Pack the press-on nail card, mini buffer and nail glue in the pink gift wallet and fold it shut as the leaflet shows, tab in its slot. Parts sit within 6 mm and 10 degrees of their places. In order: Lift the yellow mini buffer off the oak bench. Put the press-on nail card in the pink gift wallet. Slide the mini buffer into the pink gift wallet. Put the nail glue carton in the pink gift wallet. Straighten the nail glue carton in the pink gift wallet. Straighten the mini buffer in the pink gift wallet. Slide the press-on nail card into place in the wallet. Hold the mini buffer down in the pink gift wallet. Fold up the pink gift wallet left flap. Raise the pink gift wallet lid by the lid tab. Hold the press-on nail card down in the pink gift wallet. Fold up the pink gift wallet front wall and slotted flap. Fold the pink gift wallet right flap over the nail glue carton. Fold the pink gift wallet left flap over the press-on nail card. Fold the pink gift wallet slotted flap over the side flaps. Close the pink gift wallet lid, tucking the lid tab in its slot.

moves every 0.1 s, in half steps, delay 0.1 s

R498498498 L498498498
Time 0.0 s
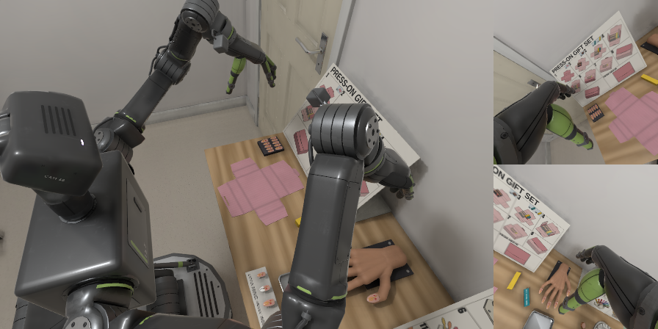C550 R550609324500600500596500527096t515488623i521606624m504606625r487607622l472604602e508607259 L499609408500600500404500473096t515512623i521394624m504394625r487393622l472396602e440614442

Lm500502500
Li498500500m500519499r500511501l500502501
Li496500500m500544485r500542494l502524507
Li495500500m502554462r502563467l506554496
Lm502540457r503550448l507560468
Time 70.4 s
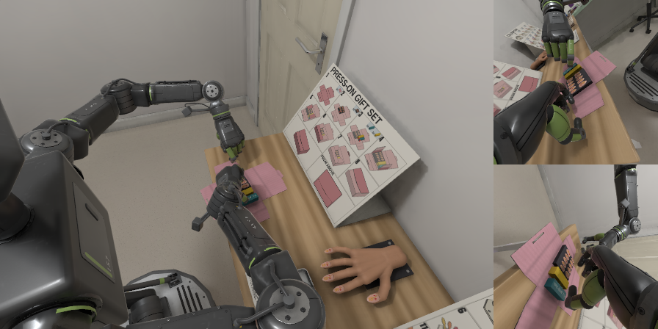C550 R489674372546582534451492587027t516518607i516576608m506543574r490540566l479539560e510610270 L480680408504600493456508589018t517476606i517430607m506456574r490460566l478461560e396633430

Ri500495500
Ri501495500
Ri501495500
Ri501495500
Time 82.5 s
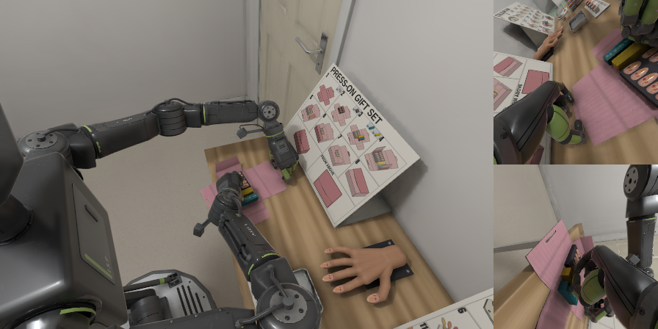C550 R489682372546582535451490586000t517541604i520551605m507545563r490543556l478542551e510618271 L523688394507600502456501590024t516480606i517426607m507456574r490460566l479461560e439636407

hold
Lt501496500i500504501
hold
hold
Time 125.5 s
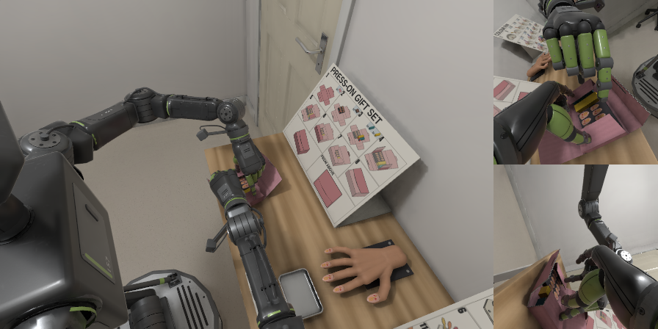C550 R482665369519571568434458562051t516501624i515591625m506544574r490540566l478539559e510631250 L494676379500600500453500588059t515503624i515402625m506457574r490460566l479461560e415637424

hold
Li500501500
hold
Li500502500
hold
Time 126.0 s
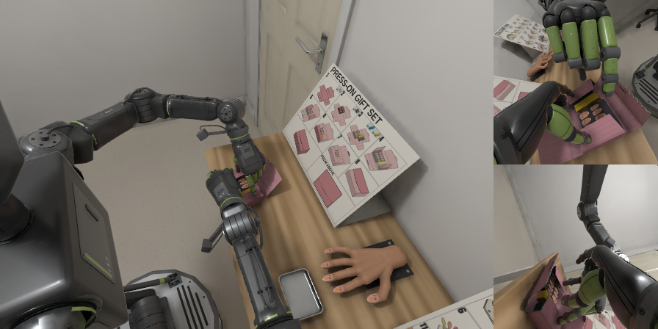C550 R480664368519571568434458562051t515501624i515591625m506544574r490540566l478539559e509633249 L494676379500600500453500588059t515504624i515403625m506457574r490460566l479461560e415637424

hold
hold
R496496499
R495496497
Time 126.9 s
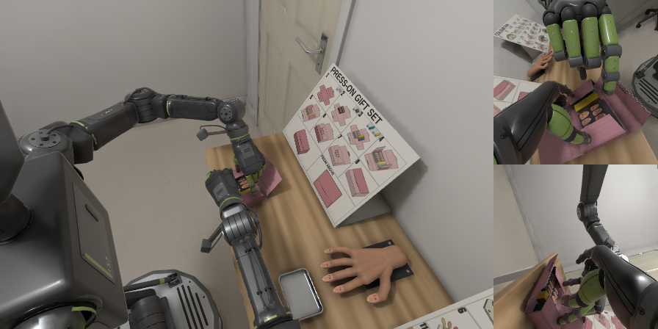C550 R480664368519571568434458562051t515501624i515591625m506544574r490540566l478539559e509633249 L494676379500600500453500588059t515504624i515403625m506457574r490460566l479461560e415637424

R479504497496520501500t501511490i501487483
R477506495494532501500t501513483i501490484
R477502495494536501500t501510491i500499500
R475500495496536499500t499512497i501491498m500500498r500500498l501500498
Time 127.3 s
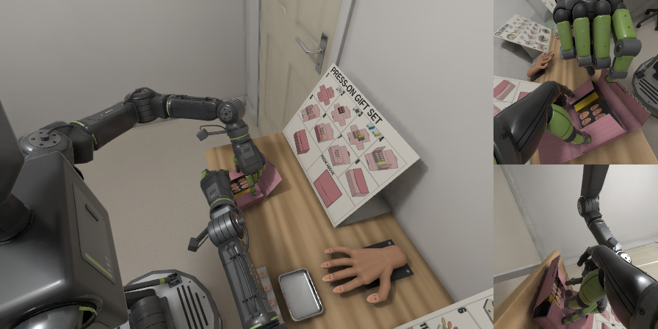C550 R477665367527573563443460571033t517513615i516578610m506544574r490540566l478539559e505648250 L494676379500600500453500588058t515503624i515403626m506457574r490460566l479461560e415637424

R473502496496536499500t499500500i500498498m500500501r501500500l501500500
R473506496494536501500t500507497i502490493m500500499r500500499l500500499
R475510495492536501500t500495496i500505498m500500501r500500501l500500501
R473516496490536503500l500500501 Li500501500
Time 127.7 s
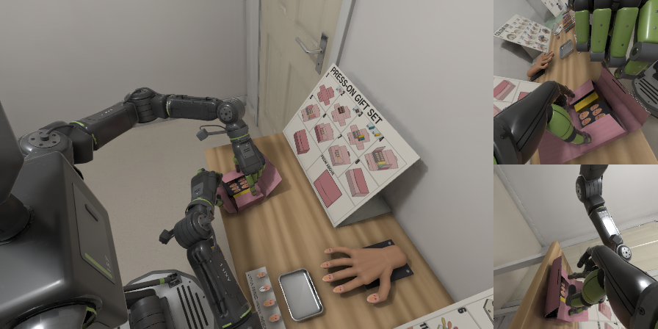C550 R472666366542576550465463586023t516520610i516573608m506544574r490540565l479539559e496662258 L494676379500600500453500588058t515503624i515403626m506457574r490460566l479461560e415637424

R471524494488534504500r500500501
R477534495490528503500t500498499
R488544498492520503500
R498546500494512503500
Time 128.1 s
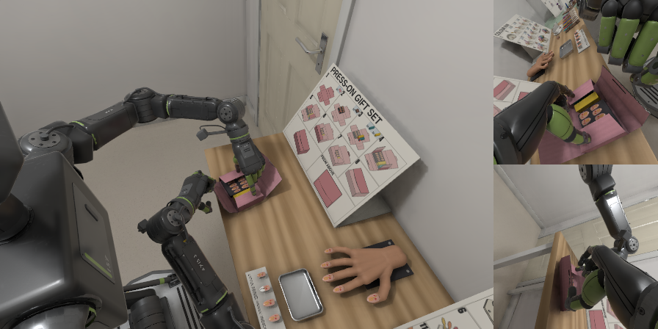C550 R467673364550580532490469595030t516516607i516578607m506544574r490540566l479539559e485673269 L494676379500600500453500588058t515503624i515403626m506457574r490460566l479461560e415637424

R507538505498506500500 Lt499500501
R513522508
R517506510 Lt499500500i500500499
R522498511 Lt500501500i500501500
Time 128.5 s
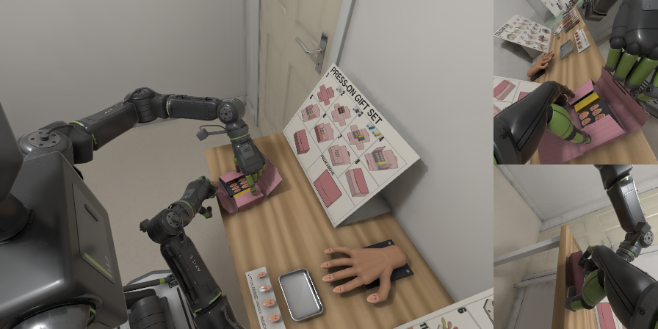C550 R468680366551581528494470595030t516516607i516578607m506544574r490540566l479539559e483674268 L494676379500600500453500588058t514503625i515403626m506457574r490460566l479461560e415637424

R522488511i499500500 Lt501493501i501509501m500500499r500500499l500500499
R521484509 Lt501485501i501516502m500500497r500500497l501500497
R521488509 Lt501487501i501513502
R521490509 Lt501494500i500504501m500500497r500500497l501499497
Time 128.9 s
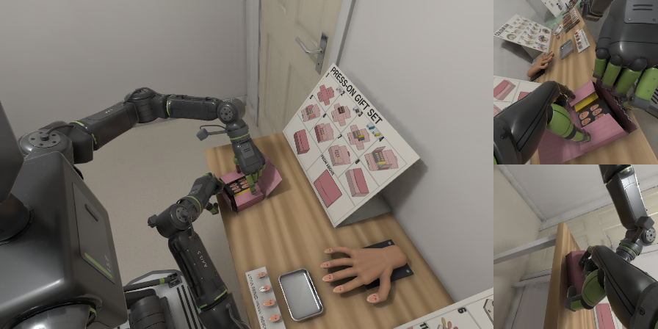C550 R474678369551581528494471595030t516516607i516578607m506544574r490540566l479539559e486672269 L494676379500600500453500588044t515494626i516414627m506456572r490460564l479461558e415637424

R523494509 Lt500502500i499496500m500500497r500500497l501500498
R525496509 Lt500505499i499494499m500500497l500500498
R525500509 Lt500506499i500493499m500500497r500499497l500500498
R523504507 Lt500506499i500495499r500499499l500499499
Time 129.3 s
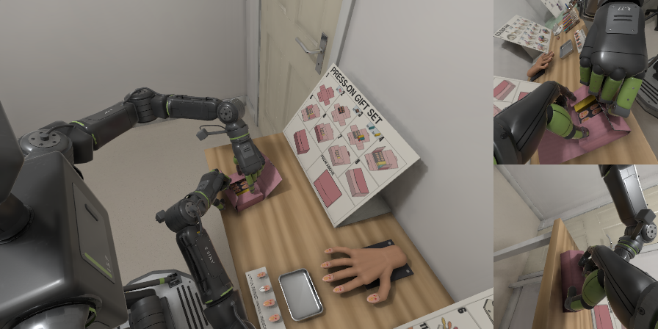C550 R478677371551581528494471595029t516516607i516578607m506544574r490540566l479539559e487670270 L494676379500600500453501588044t515493626i515413627m506456569r490460561l479460555e415637424

R517512504 Lt500505500i500496500m501500500r500499500
R510516503 Lt500504500i500497500m500500502r500499502l500500501
R504516499 Lm500500503r500500502l500501502
R502514498 Li500501500r500500502
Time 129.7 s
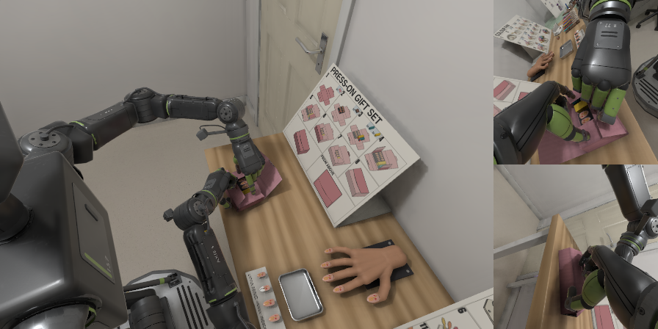C550 R482679373551581529494470595030t516516607i516578607m506544574r490540566l479539559e488670269 L494676379500600500453501588053t514499625i515406626m507456568r490459561l479460554e415637424

Ri500500501 Lt500496500i500505500
Lt500494500i500507500m500500497r500499498l500499498
Ri500499501 Lt501495500i501504500r500500497l501499498
Lt500499500i500499500m500500497r500500497l501499498
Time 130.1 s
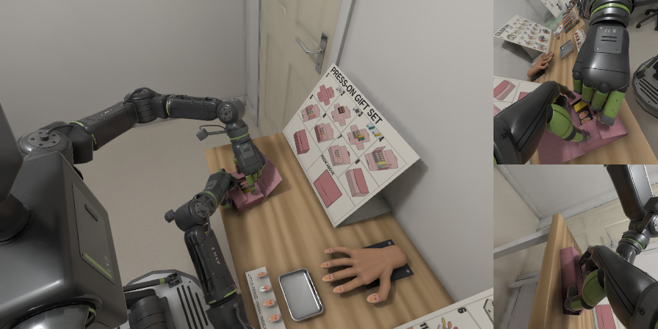C550 R483680373551581529494470595030t516516607i516579607m506544574r490540566l479539559e488671268 L494676379500600500453500588050t515498625i515410626m506456569r490459562l478460556e415637424

Lt500502500i500497500r500499499l500500499
Ri500499501 Lt500504500i500496500m500500501r499499500
Lr500500501l500500501
L502492498t500503500i500498500m500500502r500501502l500500502
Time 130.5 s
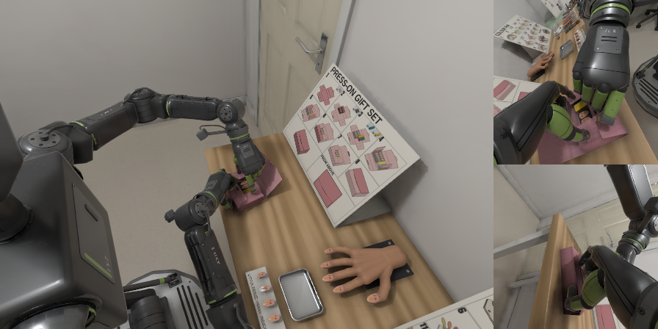C550 R483680373551581529494470595030t516516607i516578607m506544574r490540566l479539559e488671268 L494676379500600500453501588051t515498625i515408626m506456567r490458559l478460554e415637424

L506480499500498500500m500500502r500501502l501501502
Ri500499501 L512466502t500502500i500499500m500500503r500500502l501501502
L517452506t500503499i500497499m500500506r500500502l500500502
Rt499500500 L523448509r500500502l500500502
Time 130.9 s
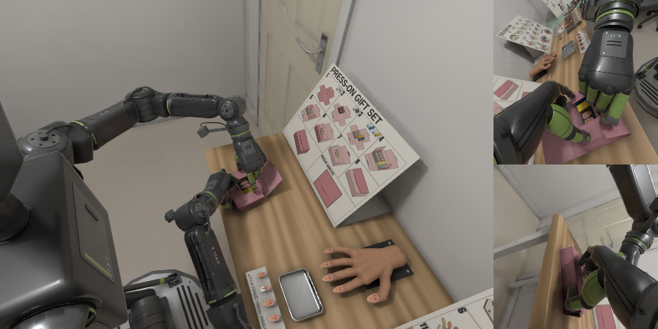C550 R483680373551581529494470595030t516516607i516578608m506544574r490540566l479539559e488671268 L496672380500600499452501588055t515501625i515406626m506457570r490459562l479460556e416635423

L530450512r500500502e529470492
L537454517r500500502l500500502
L543460520r500500502
L534472515l500500501
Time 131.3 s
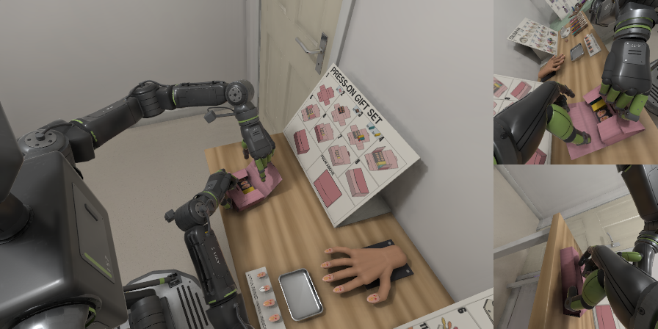C550 R483680373551581529494470595030t516516607i516578608m506544574r490540566l479539559e487670268 L502662383500600499452501588059t515503624i515403625m506457574r490459564l479460558e422629422

Ri500498500 L517484510r500501501
L506492503
Rt499499500
L500498498
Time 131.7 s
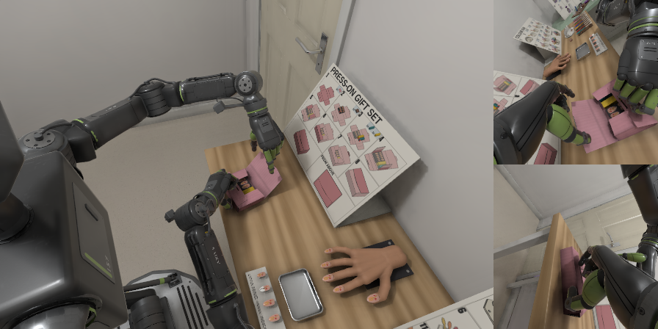C550 R483680373551581529494470595030t516516607i516578608m506544574r490540566l479539559e487670268 L507658386500600499452501588059t515503624i515403625m506456575r490460566l478460559e427627419

hold
Lt500498500i500502500
L513506506t501491498i500511495
L537516519t501488492i500513490
L552524525t500487485i501514483
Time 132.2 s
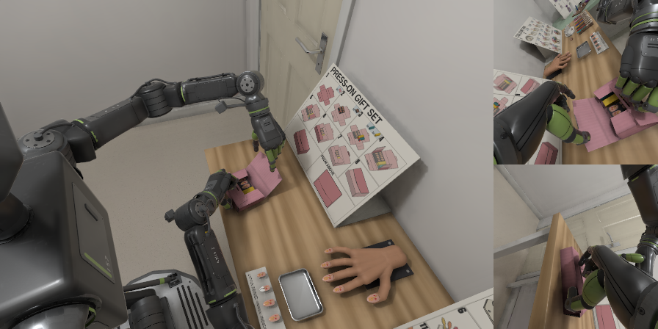C550 R483680373551581529494470595030t516515607i516578608m506544574r490540566l479539559e487670268 L509659388500600499452501588048t515497623i515412623m506456575r490460566l478460559e428627419

Rt500501500 L552528527t501489487i501506492
L537534517t500491499i501508497m500500498r500500499l501500499
L515540506t500497496i500501497m500500499r500499500l501500500
L500544500t499500496m500500501
